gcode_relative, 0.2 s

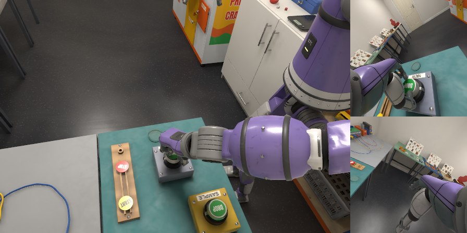R 400 -126 341, 0 0 -100, 100 0 0, 96, tips 15 -12 123, 21 106 124, 4 106 125, -13 107 122. L 475 315 73, 6 -1 -100, -69 72 -5, 21, tips 16 -22 107, 17 -71 108, 6 -45 64, -10 -42 57. Camera 504 661 649, -4 -65 -76, -100 -1 7

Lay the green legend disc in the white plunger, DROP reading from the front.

T2 G91 G1 X0.0 Y0.0 Z0.0 A0.0 B0.0 C0.0 S17.4
T2 M100 (index) -0.2 -2.4 1.2
